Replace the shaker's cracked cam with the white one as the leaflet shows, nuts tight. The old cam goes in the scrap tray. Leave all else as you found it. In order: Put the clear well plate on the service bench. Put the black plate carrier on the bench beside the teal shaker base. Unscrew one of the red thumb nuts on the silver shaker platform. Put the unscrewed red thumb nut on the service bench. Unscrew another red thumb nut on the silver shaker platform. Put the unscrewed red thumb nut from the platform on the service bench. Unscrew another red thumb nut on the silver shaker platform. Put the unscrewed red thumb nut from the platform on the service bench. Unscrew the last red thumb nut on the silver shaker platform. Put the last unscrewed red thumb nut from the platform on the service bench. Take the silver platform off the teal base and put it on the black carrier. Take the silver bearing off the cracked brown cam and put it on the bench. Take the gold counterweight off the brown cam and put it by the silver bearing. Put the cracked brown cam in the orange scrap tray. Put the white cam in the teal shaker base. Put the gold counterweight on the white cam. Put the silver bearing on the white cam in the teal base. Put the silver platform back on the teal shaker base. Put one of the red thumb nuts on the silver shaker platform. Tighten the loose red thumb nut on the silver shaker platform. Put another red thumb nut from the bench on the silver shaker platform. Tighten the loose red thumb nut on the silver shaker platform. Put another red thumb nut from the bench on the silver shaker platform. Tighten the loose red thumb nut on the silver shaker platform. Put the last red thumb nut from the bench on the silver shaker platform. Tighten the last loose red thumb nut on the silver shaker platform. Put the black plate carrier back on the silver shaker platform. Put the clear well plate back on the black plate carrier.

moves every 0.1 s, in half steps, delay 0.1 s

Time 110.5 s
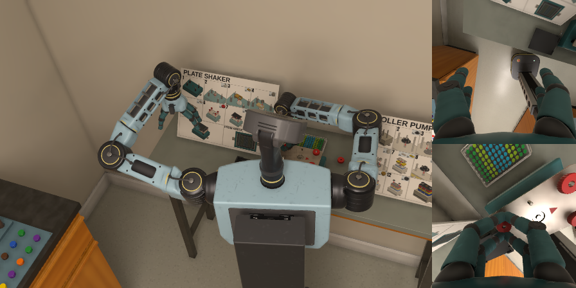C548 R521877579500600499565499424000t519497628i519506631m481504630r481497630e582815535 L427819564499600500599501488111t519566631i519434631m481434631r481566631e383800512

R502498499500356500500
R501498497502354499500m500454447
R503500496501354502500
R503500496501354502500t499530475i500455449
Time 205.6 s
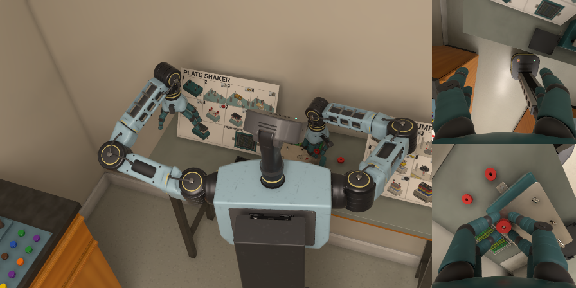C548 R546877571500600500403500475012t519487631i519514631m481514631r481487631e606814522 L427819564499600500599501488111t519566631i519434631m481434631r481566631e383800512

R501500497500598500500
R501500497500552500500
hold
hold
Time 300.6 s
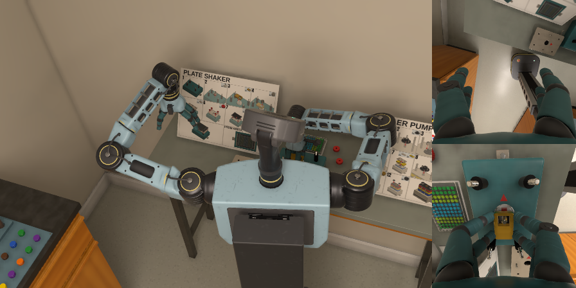C548 R528884570500600499459499409027t519478631i519521631m481521630r481478631e592816531 L426819564499600500599501489111t519566631i519434631m481434631r481566631e382799512

hold
hold
hold
hold
hold
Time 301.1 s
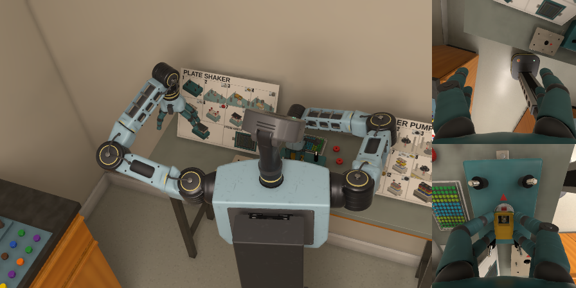C548 R528883570500600499459499409027t519478631i519521631m481521630r481478631e592815531 L426819564499600500599501489111t519566631i519434631m481434631r481566631e382799512

R501502497
hold
R501504497
hold
R503502496e500496500
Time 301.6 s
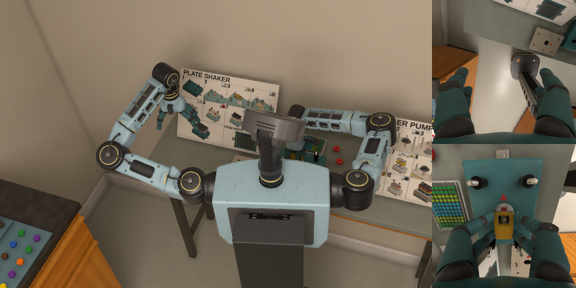C548 R527883570500600499459499409027t519478631i519521631m481521630r481478631e592815531 L426819564499600500599501489111t519566631i519434631m481434631r481566631e382799512

Re500496500
R502500499
hold
hold
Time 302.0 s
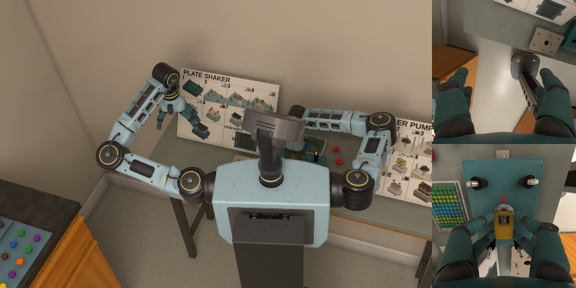C548 R528884570500600499459499409027t519478631i519521631m481521630r481478631e592815531 L426819564499600500599501489111t519566631i519434631m481434631r481566631e382799512

hold
R499500498
R500500496
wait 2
R503500496
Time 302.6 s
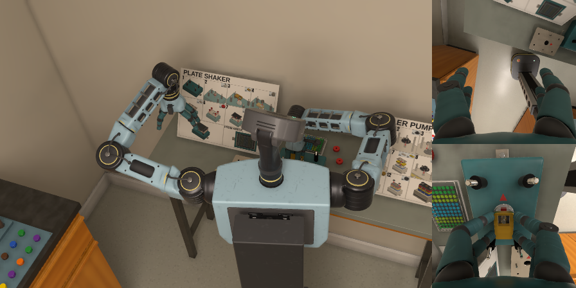C548 R527884569500600499459499409027t519478631i519521631m481521630r481478631e592815531 L426819564499600500599501489111t519566631i519434631m481434631r481566631e382799512

hold
R505500496
R504498498
R504498500
R503498501
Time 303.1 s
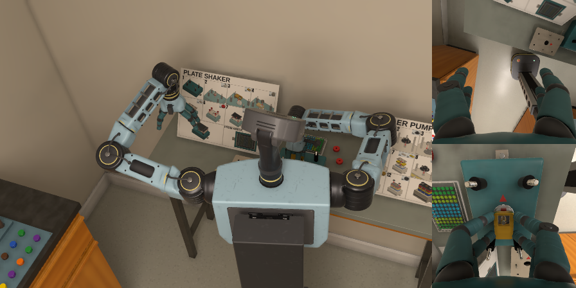C548 R528884569500600499459499409027t519478631i519521631m481521630r481478631e592815531 L426819564499600500599501489111t519566631i519434631m481434631r481566631e382799512

hold
R500500500
hold
R499500498
R498500496
